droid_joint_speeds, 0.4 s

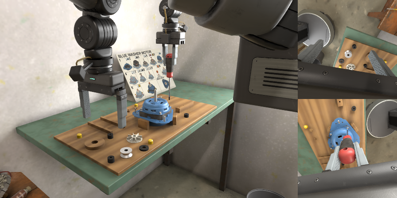R joints 120 27 -112 116 -71 21 90, 473 -188 279, 0 1 -100, -100 5 0, 31. L joints 112 41 -114 130 -72 7 86, 421 271 205, 0 0 -100, 100 1 0, 110. Torso joints 767. Base. Camera 39 647 430, 51 -80 -32, -84 -54 -1

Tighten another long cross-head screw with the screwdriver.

[0.11, -0.17, -0.20, -0.31, 0.12, 0.16, -2.25, 1.00, 0.00, 0.00, 0.00, 0.00, 0.00, 0.01, 0.00, 0.00, -0.002, 0.000, 0.000, 0.000]
